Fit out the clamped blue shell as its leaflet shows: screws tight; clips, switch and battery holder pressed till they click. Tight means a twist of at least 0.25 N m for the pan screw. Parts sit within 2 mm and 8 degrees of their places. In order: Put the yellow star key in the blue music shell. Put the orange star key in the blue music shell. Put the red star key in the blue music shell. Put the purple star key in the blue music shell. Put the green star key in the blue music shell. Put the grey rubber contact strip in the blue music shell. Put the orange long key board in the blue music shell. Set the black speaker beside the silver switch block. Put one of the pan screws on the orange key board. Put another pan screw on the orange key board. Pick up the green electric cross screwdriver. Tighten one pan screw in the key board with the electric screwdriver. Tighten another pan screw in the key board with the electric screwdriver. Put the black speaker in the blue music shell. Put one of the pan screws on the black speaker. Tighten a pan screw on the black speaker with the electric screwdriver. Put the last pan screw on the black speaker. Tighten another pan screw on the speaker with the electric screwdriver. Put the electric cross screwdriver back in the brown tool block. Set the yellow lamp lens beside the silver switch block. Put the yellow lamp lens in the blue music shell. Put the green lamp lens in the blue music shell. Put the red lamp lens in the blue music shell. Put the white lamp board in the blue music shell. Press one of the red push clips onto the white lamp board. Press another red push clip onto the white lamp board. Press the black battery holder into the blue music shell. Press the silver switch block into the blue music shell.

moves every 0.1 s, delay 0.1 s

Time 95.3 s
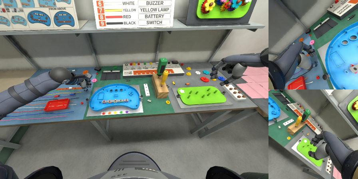C549 R589568320500600500476500597026t515526625i524567625m506567626r490540566l479539559e637551236 L418614351500600500510500400022t515472625i524435625m506435625r490459566l478461559e367569264 E500549

L453503517500501500500
L454503517
L452503517
L451506516
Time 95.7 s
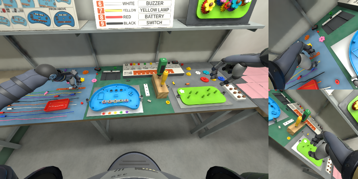C549 R589568320500600500476500597026t515526625i524567625m506567626r490540566l479539559e637551236 L400615357500600500509499400022t515472625i524435625m506435625r490459566l478461559e366567261 E500549

L453510516
L458514514
L465517512
L475518508501500500500
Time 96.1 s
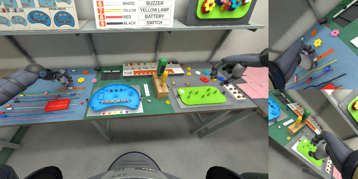C549 R589568320500600500476500597026t515526625i524567625m506567626r490540566l479539559e637551236 L379621364500600500509500400022t515472625i524435625m506435625r490459566l478461559e366568261 E500549

L487519505
L495516503
L499510502
L500504500
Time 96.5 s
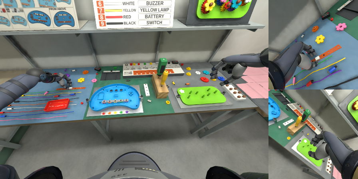C549 R589568320500600500476500597026t515526625i524567625m506567626r490540566l479539559e637551236 L375627366500600500509500400022t515472625i524435625m506435625r490459566l478461559e367570262 E500549

hold
hold
L500500500
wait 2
L503501502500501500500
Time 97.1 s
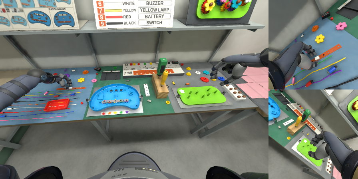C549 R589568320500600500476500597026t515526625i524567625m506567626r490540566l479539559e637551236 L375628366500600500509500400022t515472625i524435625m506435625r490459566l478461559e367570262 E500549

L505503503
L503505503500501500500
L501506501
L500506500
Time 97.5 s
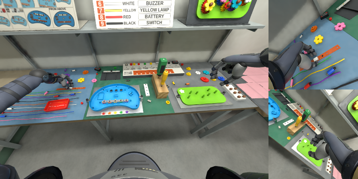C549 R589568320500600500476500597026t515526625i524567625m506567626r490540566l479539559e637551236 L377630367500600500507500400022t515472625i524435625m506435625r490459566l478461559e368571264 E500549

L500505499
hold
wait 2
Lt500494500i500505500m500505500
hold
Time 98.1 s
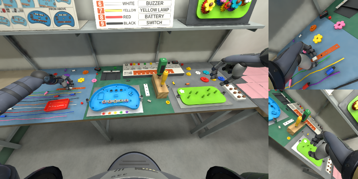C549 R589568320500600500476500597026t515526625i524567625m506567626r490540566l479539559e637551236 L377631367500600500507500400022t515472625i524435625m506435625r490459566l478461559e368572264 E500549

Lt500494500i500506500m500505500
Lt500494500i500506500m500505500
Lt500494500i500506500m500505500
Lt500499500i500501500m500503500
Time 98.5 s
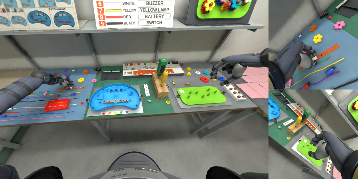C549 R589568320500600500476500597026t515526625i524567625m506567626r490540566l479539559e637551236 L377631367500600500507500400010t515466625i524441626m506441626r490459566l478461559e368572264 E500549

L499497500t500494498i499503499m500502499r500500499
L500491500t501490497i498504498m500503498r500500497l501500497e498492500
L502481499t501490497e497490499
L507472497t501490497i499506498m499505498r500500497
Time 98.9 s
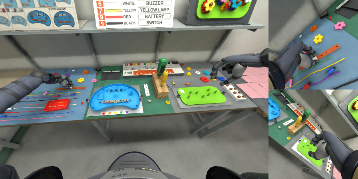C549 R589568320500600500476500597026t515526625i524567625m506567626r490540566l479539559e637551236 L377628367500600500507500400009t515466625i524442626m507441626r490459564l479461558e367569263 E500549

L517468494r500500497l501499498
L528468490l500499498
L538475486m500505498r500500497l500500498
L545484483r500499497l500500498
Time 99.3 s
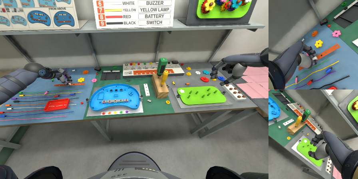C549 R589568320500600500476500597026t515526625i524567625m506567626r490540566l479539559e637551236 L386615363500600501507501400009t515465625i524442626m506441626r490460561l479460555e366566261 E500549

L548492481
L548495480
L548497481r500499499l500499499
L549497482499500500500
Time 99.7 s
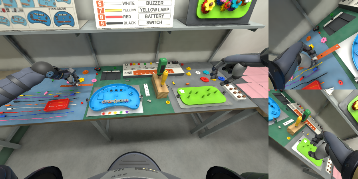C549 R589568320500600500476500597026t515526625i524567625m506567626r490540566l479539559e637551236 L406611355500600501508501400009t515466625i524442626m506441626r490459559l479460553e366566262 E500549

L550497483e508504517
L550496484
L550497483
L549497482
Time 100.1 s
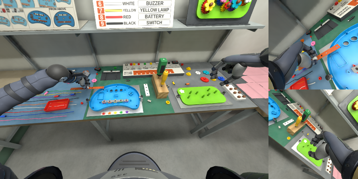C549 R589568320500600500476500597026t515526625i524567625m506567626r490540566l479539559e637551236 L427610348500600500508500400009t515466625i524442626m506441626r490458558l478459553e370570269 E500549

L549497482
L549498482
L549501482e525511531
L549505482e529512532
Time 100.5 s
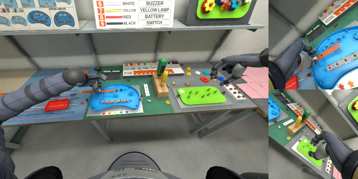C549 R589568320500600500476500597026t515526625i524567625m506567626r490540566l479539559e637551236 L448609340500600500508500400009t515466625i524442626m506441626r490458558l478459553e379575282 E500549

L545509484e530514528
L537514486e527515521
L525517489
L513517494
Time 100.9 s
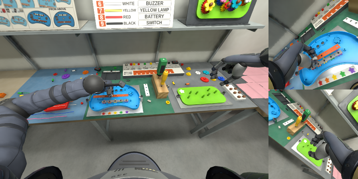C549 R589568320500600500476500597026t515526625i524567625m506567626r490540566l479539559e637551236 L464613334500600500508500400009t515466625i524442626m506441626r490458558l478459553e388579290 E500549

L505514498
L501510499
L500505500
L500502500
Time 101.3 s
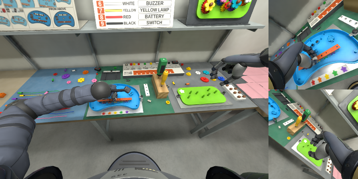C549 R589568320500600500476500597026t515526625i524567625m506567626r490540566l479539559e637551236 L468619332500600500508500400009t515466625i524442626m506441626r490458558l478459553e391583291 E500549

hold
L500500500
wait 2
L500502500500498500500
L500503501
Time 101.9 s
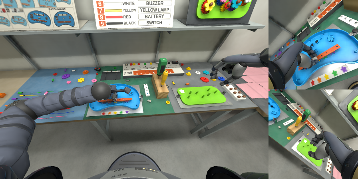C549 R589568320500600500476500597026t515526625i524567625m506567626r490540566l479539559e637551236 L468620332500600500509500400009t515466625i524442626m506441626r490458558l478459553e391583291 E500549

L500502501500498500500
L499501500
L500502500500500500500
L500504500
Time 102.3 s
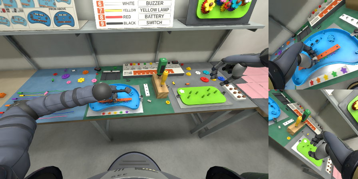C549 R589568320500600500476500597026t515526625i524567625m506567626r490540566l479539559e637551236 L468621332500600500510500401009t515466625i524442626m506441626r490458558l478459553e392584291 E500549

L500505500
L500505500
hold
hold
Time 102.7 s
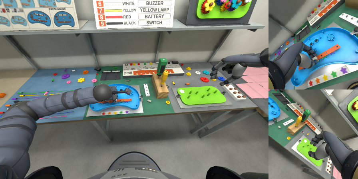C549 R589568320500600500476500597026t515526625i524567625m506567626r490540566l479539559e637551236 L468622333500600500510500400009t515466625i524442626m506442626r490458558l478459553e392585290 E500549

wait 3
Rt500499500i500502501m500499499
Rt500491501i499511502m499491494
Rt500478501i497525502m499481477
Rt500468499i494531499m499480463
Rt500470497i495527497m498488460
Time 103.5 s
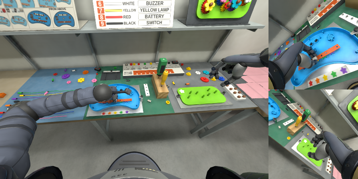C549 R589568320500600500476500597035t515518626i523578627m507557618r490540566l479539559e637551236 L468622333500600500510500400009t515466625i524442626m506442626r490458558l478459553e392585290 E500549

Ri495517496m500495472
Rm501498490
Ri497502499m501499495
hold
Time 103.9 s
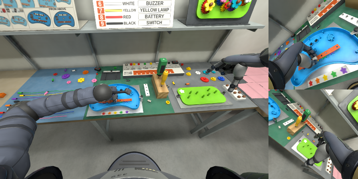C549 R589568320500600500476500597071t515489623i518605624m505544577r490540566l479539559e637551236 L468622333500600500510500400009t515466625i524442626m506442626r490458558l478459553e392585290 E500549

hold
hold
Rt500510502i499490502 Lt501492498i499503499m500504498
Rt500516501i499483500 Lt500497500i500501500m500501500
Rt500516497i500484497 Lt500501500i500499500m500499500
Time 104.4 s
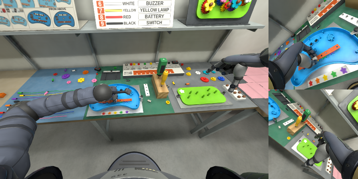C549 R589568320500600500476500597069t515490623i515604624m506544575r490540566l479539559e637551236 L468622333500600500510500400009t515466625i524442626m506442626r490458558l478459553e392585290 E500549

Rt500512493i500488491 Lt500502500i500498500m500498500
Rt501512485i501488483 Lt500503500i500497500m500497500
Rt501510486i501489487 Lt500504500i500496500m500496500
Rt501512489i501490491 Li500496500m500496500r500500502l501502502
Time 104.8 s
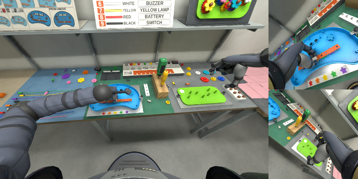C549 R589568320500600500476500597038t515509617i515582616m506544575r490540566l479539559e637551236 L468623333500600500510500400013t514468625i524440626m507440626r490458558l478459553e392585290 E500549

Rt500505497i500501501 Lt500502499l500501504
Rt500503498i500500499m500500497r500501498l500500499 Lr500502506
Rt501504499i501495499m500500499r499500500l500499500 Lr500501505l500500502
Lt501500500r500501505l500500502
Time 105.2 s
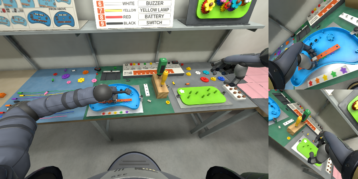C549 R589568320500600500476500597026t516519607i516576608m506544573r490540565l479539559e637551236 L468623333500600500510500400020t514471624i524436626m507436626r490459562l478460556e392585290 E500549

Rt500503500r500500501l500500501 Lr500500502
Rt500502500i500498500m500500501 Lr500500502l500500502
Lt500499500
Rt500498499 Ll501500501
Rt500500499i500498500m500500498r500500498l501500498
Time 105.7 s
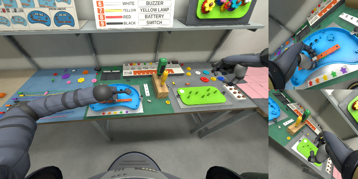C549 R589568320500600500476500597019t517523606i517569607m506544574r490540566l478539560e637551236 L468623333500600500510500400019t515470624i524436626m507436626r490460566l478460559e392585290 E500549

R500501501t500501500i500500501m501500500r499500500l501500500 L500499499
R498505504t500502500i500498500m500500499r500500499l500500499 L500493499l500501501
R495510509500499500500t500501501i500501500m500500501r500500501l500500501 L499486500
R491517516 L496476500
R488524521500499500500 L491467501e493482503
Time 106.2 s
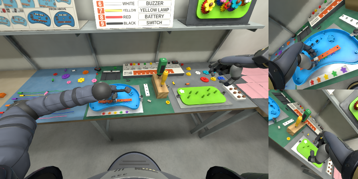C549 R587571323500600500475500597017t517524606i517569608m506544573r490540565l479539559e637551237 L468619332500600500510500400019t515470624i524436626m507436626r490460566l478461559e392584291 E500549

R488530526501498500500 L483464503e487476499
R487533530 L474464504e480477491
R486534531501498500500 L466467503500504500500m500501500
R486534531501498500500 L462471502500508500500
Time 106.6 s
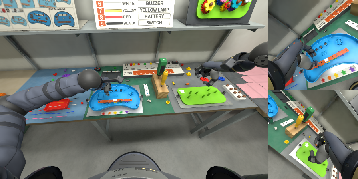C549 R582584334500600500473500596017t517524607i517569608m506544574r490540566l479539560e636553246 L459603333500600500509500400019t515470624i524436626m507436626r490460566l478461560e386575290 E500549

R486533530 L461473498500510500500
R486533530501499500500 L462474494500511500500
R485532530501498500500 L462474491500512500500
R485533530501498500500 L462474490500512500500
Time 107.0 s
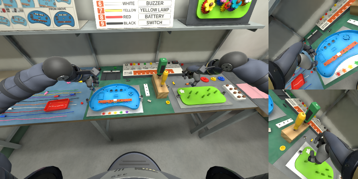C549 R575600349500600501470499595017t517524607i517569608m506544574r490540566l479539560e632558262 L441590332500600500491500400019t515470624i524436626m507436626r490460566l478461560e369565271 E500549

R485533530502498500500 L462474489500511500500
R484534530e486513526 L462474488500510500500
R485534530501498501500e484512527 L462473486500508500500
R486535529 L463473486499505500500
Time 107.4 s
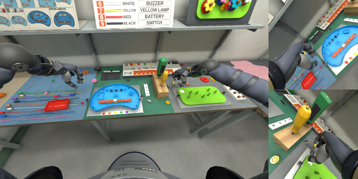C549 R569613360499600502468498595017t517524607i517569608m506544574r490540566l479539560e627563271 L426581327500600500478500402019t515470624i524436626m507437626r490460566l478461560e363559256 E500549

R489534525501499500500 L467476487
R491531520501499500500 L471480489
R495525513501499500500 L477484491500500500500
R497519507501499500500 L483488493
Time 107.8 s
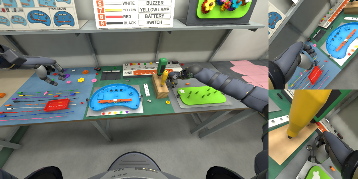C549 R565627370499600502466498594017t517524607i517569608m506544574r490540566l479539560e620569280 L413571322500600500475500403019t515470624i524436626m507437626r490460566l478461560e360553241 E500549

R499512504 L489492495
R500508502 L494496497
hold
hold
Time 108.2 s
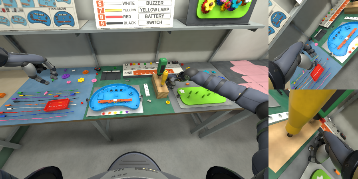C549 R564632372499600502465497594017t517524607i517569608m506544574r490540566l479539560e618571282 L409568320500600500475500403019t515470624i524436626m507437626r490460566l478461560e360551237 E500549

L500500500
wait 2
R501502500500502500500
R502504501500503500500
R502506501
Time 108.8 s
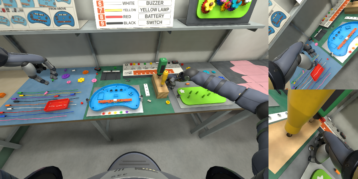C549 R565632372499600502467497594017t517524607i517569608m506544574r490540566l479539560e618572282 L409568320500600500475500403019t515470624i524436626m507437626r490460566l478461560e360551237 E500549

R501507501
R500507500
R499506500
hold
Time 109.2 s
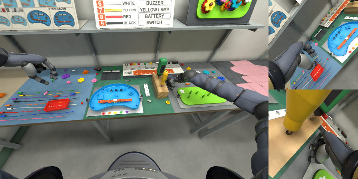C549 R565636372499600502468497595017t517524607i517569608m506544574r490540566l479539560e617573282 L409568320500600500475500403019t515470624i524436626m507437626r490460566l478461560e360551237 E500549

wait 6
Rt501500500
hold
hold
Rt500505500i500495500
hold
hold
Ri500496500
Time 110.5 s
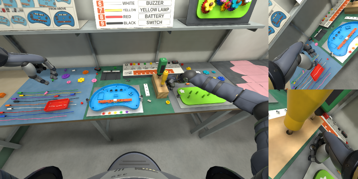C549 R565636372499600502467497595013t517527607i517566608m506544574r490540566l479539560e617573283 L409568320500600500475500403019t515470624i524436626m507437626r490460566l478461560e360551237 E500549

Rt500498499i500499499
R500501501t500499499i500498499m500500498r500500498l500500498
R500498501500501500500t500500499m500500497r500500497
R500491500t500502500i500497500m500500497l501500497
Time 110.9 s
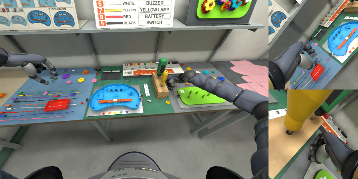C549 R565636372499600502468497595012t517527606i518564607m506544573r490540565l479539559e617573283 L409568320500600500475500403019t515470624i524436626m507437626r490460566l478461560e360551237 E500549

R501484498501504500500m500500497r500500497
R500481493501509500500r500501498l500501498
R499481485500513500500m500500498r500501498e507491494
R498482478499516500500t500502499l500501499
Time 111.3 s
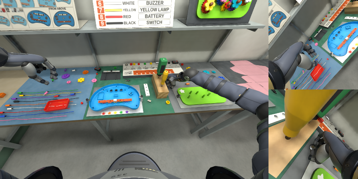C549 R565630371499600503474496597011t517528607i517564608m506544570r490540562l479539556e619572281 L409568320500600500475500403019t515470624i524436626m507437626r490460566l478461560e360551237 E500549

R499484473500517500500
R498487471500517500500
R498489470499518500500
R498490469499518500500
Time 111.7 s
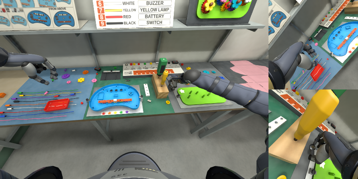C549 R564623360500600504498496600011t517528607i517564608m506544569r490541561l479540555e622569277 L409568320500600500475500403019t515470624i524436626m507437626r490460566l478461560e360551237 E500549

R497491469499518499500
R496491469499517499500
R493492469499517500500
R490494469499518500500e495501508
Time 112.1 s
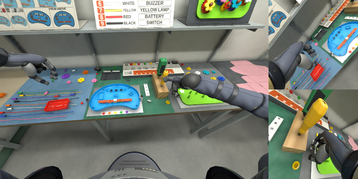C549 R563618346501600504528496596011t517528607i517564608m506544569r490541561l479540555e624570275 L409568320500600500475500403019t515470624i524436626m507437626r490460566l478461560e360551237 E500549

R485496471499518500500e490503515
R480498473499517500500
R472503476499513499500
R462507479499507499500
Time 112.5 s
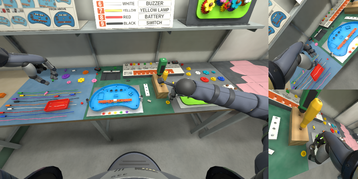C549 R557617335501600504549496587011t517528607i517564608m506544569r490541561l479540555e620571280 L409568320500600500475500403019t515470624i524436626m507437626r490460566l478461560e360551237 E500549

R456512483499503500500e463517532
R454517487e461507533
R460522491e464498530
R470527493e471495523
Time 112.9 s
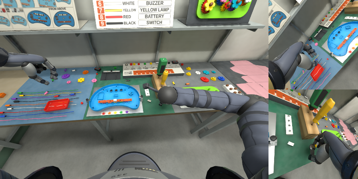C549 R538623327501600503555496583011t517528607i517564608m506544569r490541561l479540555e601577296 L409568320500600500475500403019t515470624i524436626m507437626r490460566l478461560e360551237 E500549

R482528495e481499513
R492523497e490505504
R498517499e497505500
R500511500e499504499
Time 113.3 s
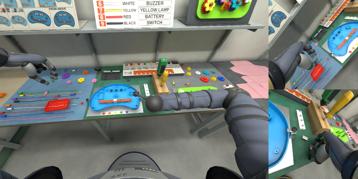C549 R531633325502600503555497583011t517528607i517564608m506544569r490541561l479540555e596577300 L409568320500600500475500403019t515470624i524436626m507437626r490460566l478461560e360551237 E500549

R500505500
Ri501496498
hold
R500501500
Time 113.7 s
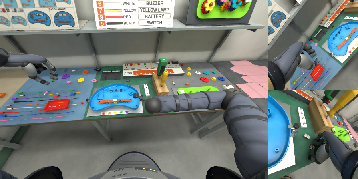C549 R531636325501600503555497583011t517528607i518564608m506544569r490541561l479540555e596578300 L409568320500600500475500403019t515470624i524436626m507437626r490460566l478461560e360551237 E500549

hold
hold
Rt500501499i500498499
Rt501500500i500499500
Rt500498500i500502500
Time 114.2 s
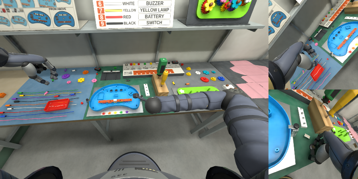C549 R531636325501600503555497583011t517528607i518565608m506544569r490541561l479540555e596578300 L409568320500600500475500403019t515470624i524436626m507437626r490460566l478461560e360551237 E500549

Rt500497500i500503500
Rt499496500i500504500
Rt499498500i499504500
Rt500498500
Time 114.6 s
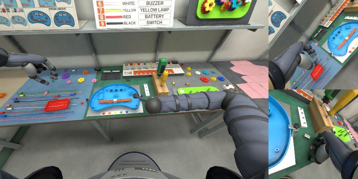C549 R531636325501600503555497583016t517525606i518568608m506544569r490541561l479540555e596578300 L409568320500600500475500403019t515470624i524436626m507437626r490460566l478461560e360551237 E500549

Ri500501500
R501497500
R501493500
R501489500t500501500m500500502r500500502l500500501
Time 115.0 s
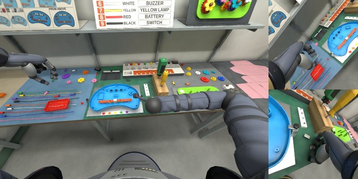C549 R531634325501600503555497583018t517524606i517570608m506544569r490541561l479540555e596578300 L409568320500600500475500403019t515470624i524436626m507437626r490460566l478461560e360551237 E500549

R500488500m500500504r500499503l500500502
R500490500m500500504
R500494500m500500503r500500502l500500502
R500497500m500500502r500500502
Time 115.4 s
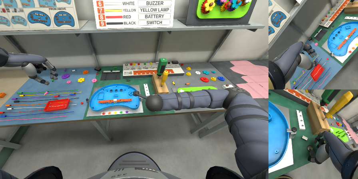C549 R531630325501600503555497583017t517525606i517569608m506544573r490540564l478540557e597576300 L409568320500600500475500403019t515470624i524436626m507437626r490460566l478461560e360551237 E500549

R500498500
Rm500500501l500499501
hold
hold
R500497500500498500500t500505500i500494500r500500501l501499501
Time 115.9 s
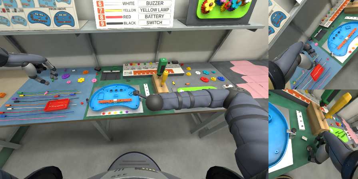C549 R531630325501600503555497583017t517525606i517569608m506544574r490540565l478539559e597576300 L409568320500600500475500403019t515470624i524436626m507437626r490460566l478461560e360551237 E500549

R500494501500495499500
R499491504500491499500i500494500
R498490507500488500500i500496500
R497490512501486500500t500501500
